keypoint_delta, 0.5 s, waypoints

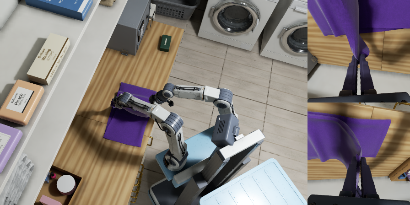R 97 1772 908, -47 88 -5, -21 -16 -96, 8. L -86 1773 946, -28 88 38, -35 28 -90, 5. Camera 2822, 7 88 47, 100 -8 0

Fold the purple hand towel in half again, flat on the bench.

R549395610482488516482492524 L557403608465473530467475519
